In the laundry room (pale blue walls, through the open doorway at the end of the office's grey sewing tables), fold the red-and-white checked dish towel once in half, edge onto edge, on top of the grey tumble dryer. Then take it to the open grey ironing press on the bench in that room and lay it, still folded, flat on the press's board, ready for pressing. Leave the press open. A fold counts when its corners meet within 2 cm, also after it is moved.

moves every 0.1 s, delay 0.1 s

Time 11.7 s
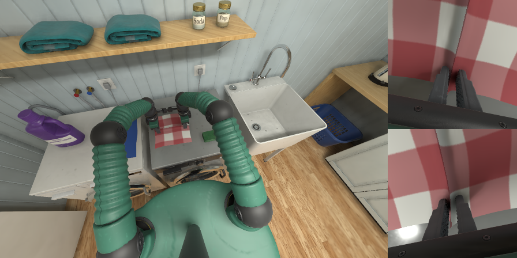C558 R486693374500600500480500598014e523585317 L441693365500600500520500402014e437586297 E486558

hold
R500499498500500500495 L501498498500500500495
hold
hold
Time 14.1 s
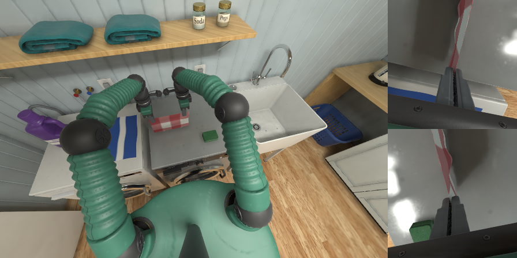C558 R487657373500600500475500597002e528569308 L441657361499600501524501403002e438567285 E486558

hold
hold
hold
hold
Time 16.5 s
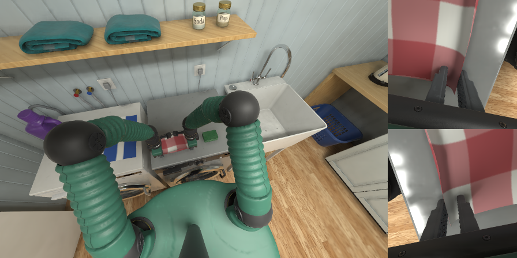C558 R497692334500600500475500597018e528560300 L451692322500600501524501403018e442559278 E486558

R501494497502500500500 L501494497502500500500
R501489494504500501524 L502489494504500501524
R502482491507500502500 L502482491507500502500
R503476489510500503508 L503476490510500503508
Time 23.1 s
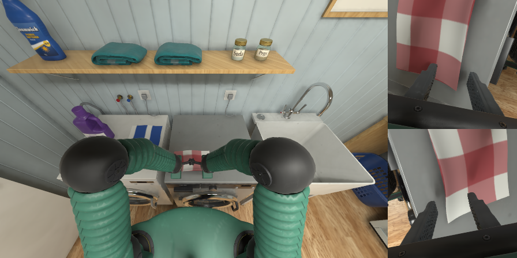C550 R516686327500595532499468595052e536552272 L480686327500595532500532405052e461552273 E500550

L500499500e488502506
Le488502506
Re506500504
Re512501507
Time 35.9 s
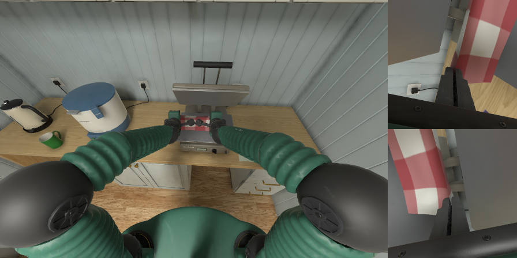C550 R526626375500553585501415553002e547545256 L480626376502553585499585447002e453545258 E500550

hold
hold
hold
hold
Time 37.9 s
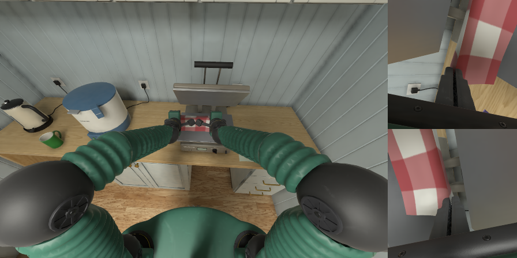C550 R526626376500553585501415553002e548545257 L481626376502553585500585447002e454545259 E500550

hold
hold
hold
hold
R503499501 L501499501
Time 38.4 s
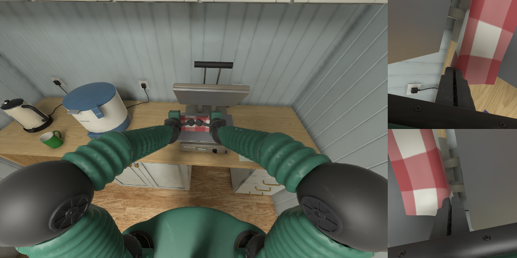C550 R526626376500553585501415553002e548545257 L481626376502553585500585447002e454545259 E500550

R505499504501500500500 L504499505501500500500
R509501510502501500500 L509501511502500500500
R514502516503501500500 L513502517503500500500
R517504525504501500500 L516504525505501500500
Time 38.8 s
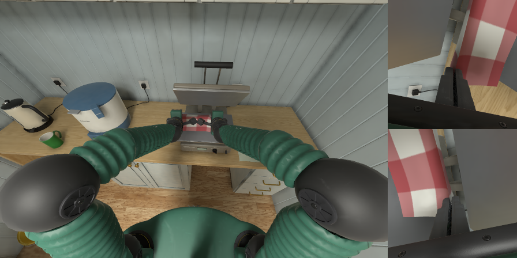C550 R528626379500552586501414552002e548546259 L483626380502552585500585448002e454546262 E500550

R518505533506502500500 L518505533506501501500
R516506539507502500500 L516506540507501501500
R513507542507502499500 L513507544507501500500
R510507543508502499500 L509506545508502500500
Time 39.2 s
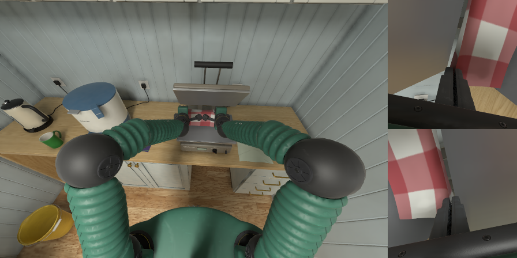C550 R535629393502545589502411545002e552550270 L490629395503545589498589455002e456553276 E500550

R506508537508502500500 L505507540508502500500
R502514510505501500500 L502514511
R500520479 L499520480503500500500
R499524461 L498524461
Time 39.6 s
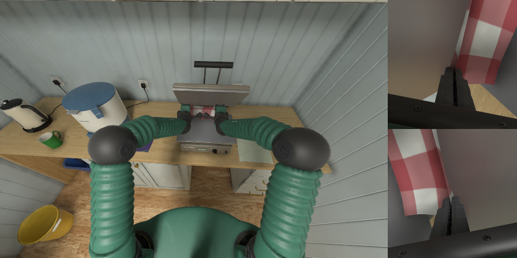C550 R537636402504538592502408538002e555558282 L492636404505538592498592462002e456562287 E500550

R498528458 L498528457
R498533461 L498533460
R499535464 L498536464
R499534466 L498535467
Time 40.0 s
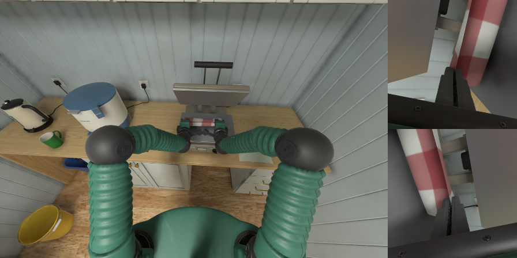C550 R536648386504537593502407537002e558559284 L491648389505537593498593463002e454562289 E500550

R499531469 L498531469
R499525474 L498525474
R499518480 L498518480
R500510487 L499510487
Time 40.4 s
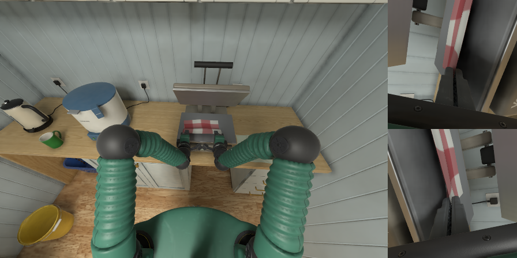C550 R536661374504538593502407538002e558564289 L491661377505537593498593463002e455566293 E500550

R500504492 L499504492
R500500496
hold
hold
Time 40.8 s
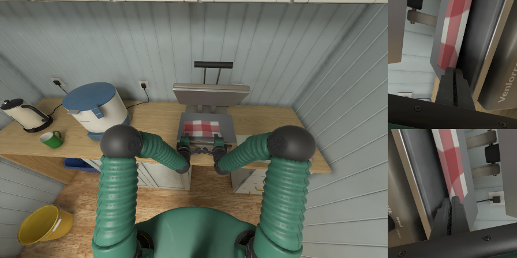C550 R536663372504538593502407538002e558565291 L491663374505537593498593463002e456568294 E500550

hold
R500498499500500500510 L499498499500500500510
R500498499500500500509 L499498499500500500509
hold
hold
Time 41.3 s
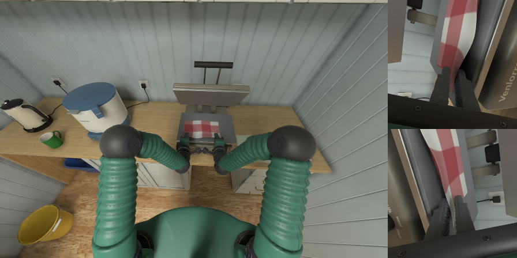C550 R536663372504538592502407538011e559565291 L490663374505538593498593462011e456567294 E500550

R499497498499500500513 L500497498499500500513
R499493495498500500500 L500493495497500500500
R499491488497500500512 L500491487497500500514
R499494478496500500500 L499494478497500500500
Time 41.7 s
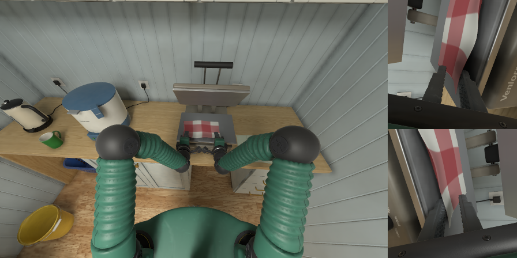C550 R536661371504540592502408540026e558563289 L490661373504540592498592460025e455566292 E500550

R499491474496500500500 L499492474496500500500
R499488474494500500500 L499489474493500500500
R499489479494500500500 L499489479493500500500
R499494489496500500500
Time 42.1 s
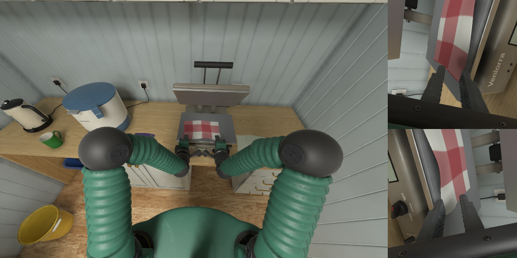C550 R535658361504546589502411546026e557556280 L490658363505547588498588453026e455559284 E500550

L499498497499500500503
hold
hold
L500498499
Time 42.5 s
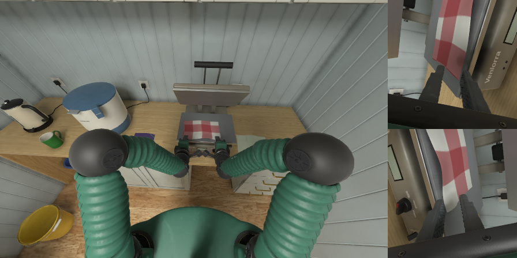C550 R535658359504549587502413549026e556553276 L490658361505549587498587451029e455556281 E500550

hold
hold
hold
hold
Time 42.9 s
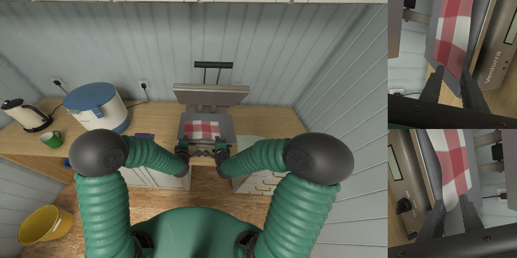C550 R535658360504549587502413549026e556553276 L490657362505548587498587452029e455556281 E500550

hold
R493494504496501500474 L499491494495499501504
R486490510492501501500 L498483489490499501512
R477490515490500501500 L498475486488499501500
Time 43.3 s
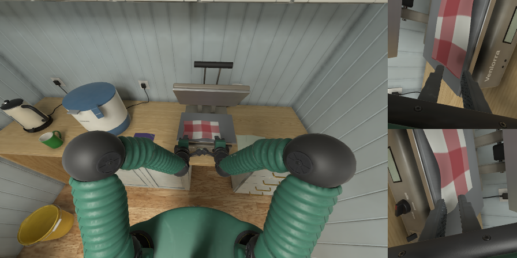C550 R533657361505552585502415552014e555553274 L490656360503553585497585447038e455554278 E500550

R472494519490500501500 L498471485487499501509
R474502517492500501500 L500471487487500500500
R480509512495500500500 L501472490489500500500
R485513508497500500500 L501473491490500500505
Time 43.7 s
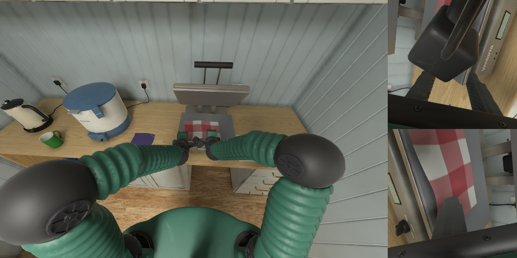C550 R523656369504562578504422562000e550552275 L489644355502567574497574433050e456546259 E500550

R490514503 L500473491490500500500
R495515499 L500474492491500500500
R498512496500499500500 L501483495494501500500
R500507495 L501494497
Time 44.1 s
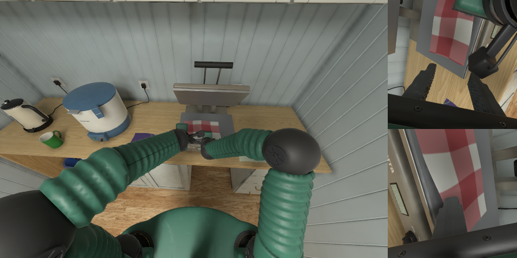C550 R520663370504564577504423564000e549557282 L490633352503576565497565424055e455543248 E500550

R500503496
hold
hold
hold
hold
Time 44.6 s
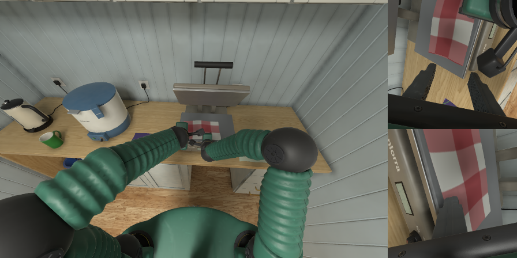C550 R520665369504564577503423564000e549558283 L490633352503577564496564424055e455543247 E500550

hold
R501498499
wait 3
R501489497
R502478492499500500512
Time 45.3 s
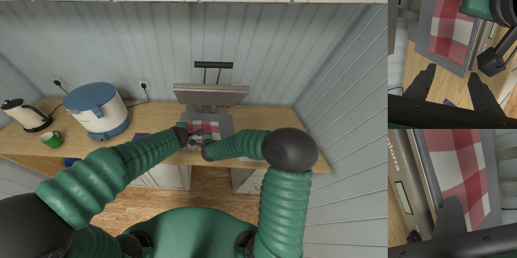C550 R520664369504564577503423564000e549558283 L490633352503577564496564424055e455543247 E500550

R506469484497500500500
R511463478494501500530
R514461474493501500500
R515462473493500500521 L500498499
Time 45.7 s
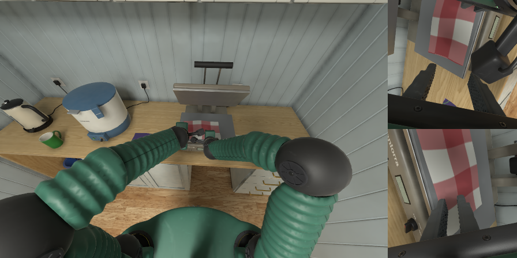C550 R523653364504567574503426567026e548549268 L490633352503577564496564423055e455543247 E500550

R515467476494500500500
R514472480494500501500
R513476483494500501509
R511479487
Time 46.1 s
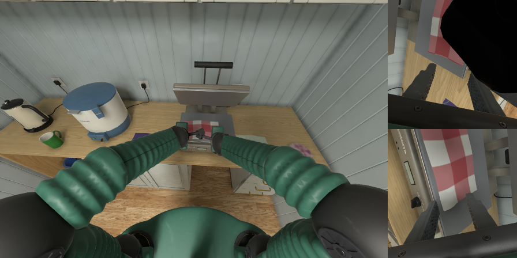C550 R529639354504574568504432573047e547543248 L490633352503577564496564424055e455543248 E500550

R508485491497500500500
R505492495
hold
hold
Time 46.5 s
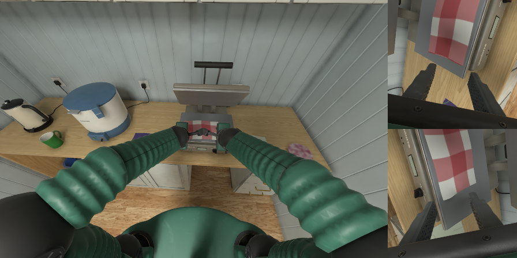C550 R532633350503576564504436576056e546542240 L490633352503577564496564424055e455543248 E500550

hold
hold
hold
hold
